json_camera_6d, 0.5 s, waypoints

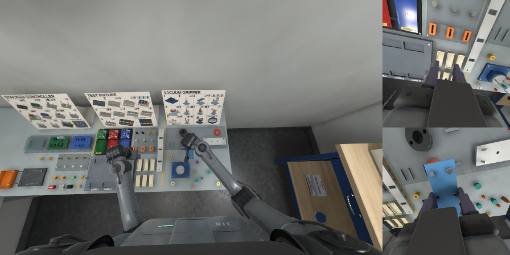R -13 134 852, 0 31 95, 100 -3 1, 56. L -353 185 804, 0 31 95, 100 -3 1, 36. Base. Camera 980, 0 -31 -95
{"right": {"position": [-0.013, 0.134, 0.852], "rotation": [-0.031, -0.950, 0.310, 1.000, -0.029, 0.010], "gripper": 0.056}, "left": {"position": [-0.353, 0.185, 0.804], "rotation": [-0.030, -0.950, 0.311, 1.000, -0.029, 0.009], "gripper": 0.036}, "base": [0.000, 0.000, 0.000]}

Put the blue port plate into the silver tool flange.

{"right": {"position": [-0.070, 0.244, 0.759], "rotation": [-0.030, -0.949, 0.314, 1.000, -0.028, 0.009], "gripper": 0.044}, "left": {"position": [-0.353, 0.184, 0.804], "rotation": [-0.030, -0.950, 0.311, 1.000, -0.029, 0.010], "gripper": 0.036}, "base": [0.000, 0.000, 0.000]}
